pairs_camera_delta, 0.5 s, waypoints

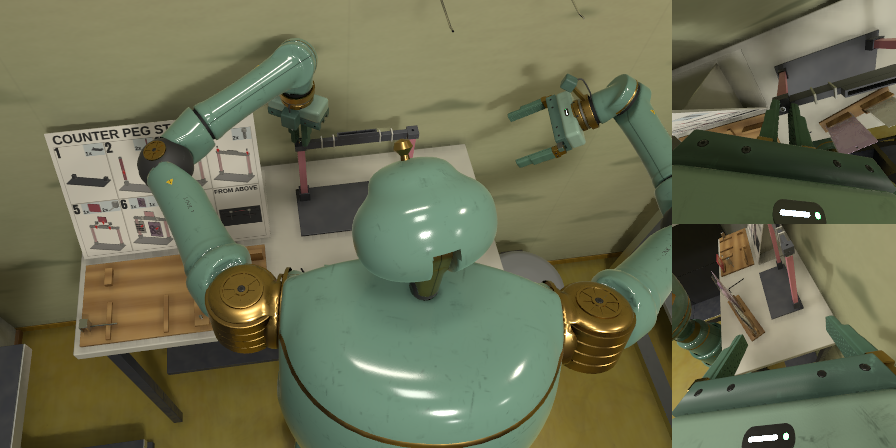R 378 -177 1268, -82 29 50, 1 -86 51, 110. L -73 -179 1271, 1 52 86, 92 34 -21, 14. Base. Camera 1232, 0 -51 -86

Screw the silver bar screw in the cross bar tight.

R: position x=+0 y=+0 z=+0 | L: position x=+0 y=+0 z=+0 rotation rx=+0.0 ry=-18.2 rz=-30.4 | base forward=+0 left=+0 turn_left=+0.0
